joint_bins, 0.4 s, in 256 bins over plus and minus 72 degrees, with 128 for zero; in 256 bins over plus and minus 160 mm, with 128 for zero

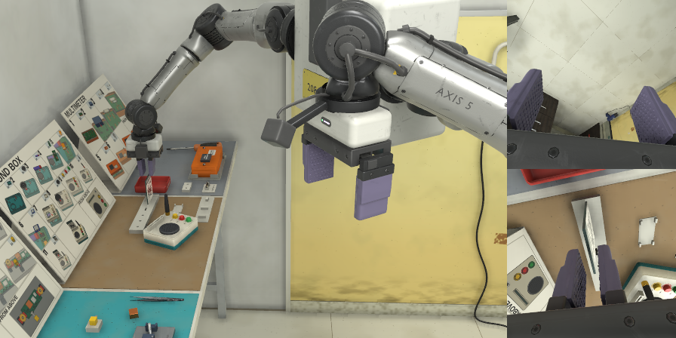R joints 4 84 -45 91 83 -49 127, 311 -608 112, 0 1 -100, -86 51 0, 17. L joints 75 81 -48 119 102 -115 39, 367 441 531, 0 0 -100, 0 -100 0, 94. Torso joints 502. Base. Camera 737 947 847, -40 -81 -42, -89 46 -2

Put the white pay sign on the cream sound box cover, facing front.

128 127 128 127 127 128 127 45 128 128 128 128 128 128 128 255 128 128 128 128
